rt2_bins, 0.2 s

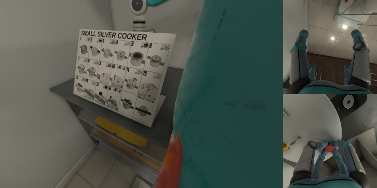R 386 -518 131, 0 0 -100, -29 96 0, 18, tips 0 -16 123, 15 0 123, 0 15 122, -17 0 123. L 302 298 155, 0 0 -100, -50 -87 0, 126, tips 0 73 123, 73 0 123, 0 -73 123, -73 0 123. Base. Head -60 38. Camera 120 -75 295, 39 -68 -62, -87 -50 0

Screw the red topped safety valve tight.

0 128 127 129 128 128 100 248 128 128 128 128 128 128 128 128 128 128 128 128 128 128 128 128 128 128 0 128 128 128 128 128 128 128 128 128 128 128 128 128 128 128 128 128
